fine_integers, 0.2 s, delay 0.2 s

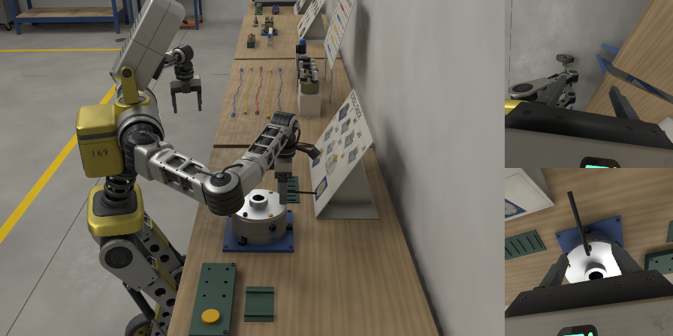R 419 -272 140, 0 0 -100, -31 -95 0, 80. L 234 358 165, 0 0 -100, 100 -7 0, 80. Base. Camera 51 -1472 912, 20 85 -48, 97 -24 -2
41901,-27162,14042,-30999,4940,-14,7963,23376,35840,16472,-22923,-21470,-18,8007,0,0,0

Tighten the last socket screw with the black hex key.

44336,-31605,14138,-31041,4669,-14,7963,23378,35834,16470,-22923,-21468,-20,8007,1,-12,-5
